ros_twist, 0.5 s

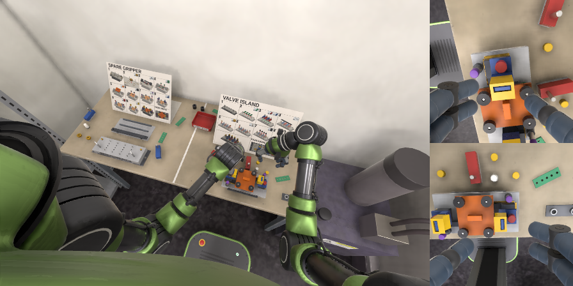R 487 -107 262, 0 1 -100, 7 -100 -1, 54, tips 0 -36 145, 12 35 146, -12 35 147. L 456 39 183, 0 0 -100, 97 -23 0, 45, tips 0 32 146, 12 -30 147, -12 -31 146. Base. Head 16 59. Camera 99 18 974, 49 14 -86, 28 -96 0

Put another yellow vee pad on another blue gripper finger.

right_twist: {linear: {x: 0.000, y: 0.001, z: 0.001}, angular: {x: 0.00, y: 0.00, z: 0.00}}
right_gripper: {position: 0.055}
right_thumb: {thumb_x: 0.000, thumb_y: 0.000, thumb_z: 0.000}
right_index: {index_x: 0.000, index_y: 0.000, index_z: 0.000}
right_middle: {middle_x: 0.000, middle_y: 0.000, middle_z: 0.000}
left_twist: {linear: {x: -0.066, y: 0.083, z: 0.119}, angular: {x: 0.00, y: 0.00, z: 0.00}}
left_gripper: {position: 0.054}
left_thumb: {thumb_x: 0.000, thumb_y: 0.004, thumb_z: 0.000}
left_index: {index_x: 0.000, index_y: -0.005, index_z: 0.000}
left_middle: {middle_x: 0.000, middle_y: -0.005, middle_z: 0.000}
cmd_vel: {linear: {x: 0.000, y: 0.000}, angular: {z: 0.000}}
head: {pan: 0.00, tilt: 0.00}
